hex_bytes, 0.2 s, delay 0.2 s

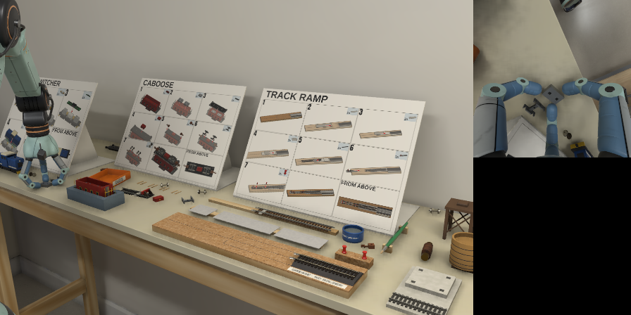R -553 448 1242, 0 100 1, -99 0 10, 36, tips 0 -26 133, 22 13 133, -22 13 133. Base. Camera 451, -1 29 96, 100 2 0

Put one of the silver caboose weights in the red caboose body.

800800800800800800D5F800800800800800800800800800800800800
